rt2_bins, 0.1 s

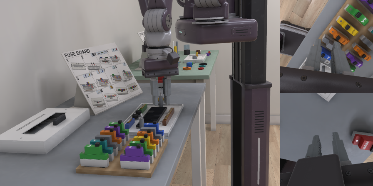R 242 -316 136, 1 1 -100, 23 -97 -1, 26. L 283 510 169, 0 0 -100, 99 14 0, 23. Base. Camera 378 1518 427, -3 -97 -22, -100 5 -6

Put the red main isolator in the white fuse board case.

0 122 113 128 128 128 119 185 128 128 128 128 128 128 192 128 128 128
